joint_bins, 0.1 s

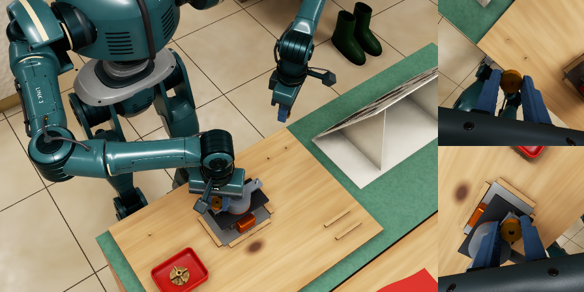R joints 87 19 -87 79 -93 92 -78, 515 -61 135, 0 0 -100, -66 -75 0, 25. L joints 122 47 -125 114 -74 72 89, 414 210 167, 0 0 -100, 52 -85 0, 27. Torso joints 456. Base. Camera 959 -367 1103, -48 34 -81, 57 82 0

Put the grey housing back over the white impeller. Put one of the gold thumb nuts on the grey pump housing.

127 128 129 129 127 128 170 37 128 128 128 128 128 128 128 39 128 128 128 128
